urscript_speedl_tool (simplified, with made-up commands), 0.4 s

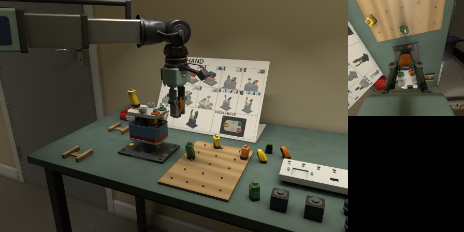R 4 290 834, 1 100 0, -58 1 -81, 21. Base. Camera 456, -1 35 94, 100 2 0

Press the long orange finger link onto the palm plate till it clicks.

speedl(in_tool([-0.121, 0.026, -0.053, 0.00, -0.01, -0.27]), a=5)
rq_move(255)
set_base([0.000, 0.000, 0.000])
